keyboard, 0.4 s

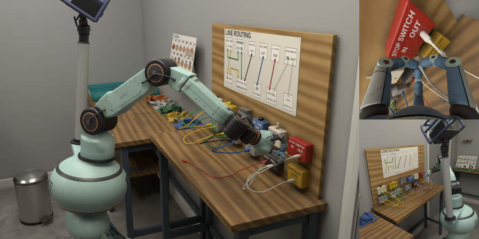R 380 561 1350, 77 55 32, -50 84 -21, 7, tips 0 -10 131, 12 5 133, -11 5 133. Base. Camera 714, -1 29 96, 100 2 0

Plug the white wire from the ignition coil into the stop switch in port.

> d4 r1 w1 i1 q1 l1 x7 thumb 0 -3 2 index 3 1 2 middle -3 2 2
